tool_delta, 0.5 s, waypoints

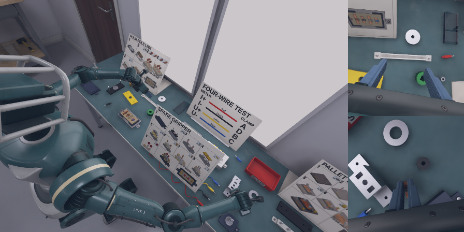R 413 918 127, 32 94 10, 32 0 -95, 9. L -111 817 765, 35 90 25, 61 -2 -79, 77. Base. Camera 953, 7 81 58, 100 -9 0

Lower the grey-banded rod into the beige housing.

R479443360503501494492 L556454473501500500500 B500500500
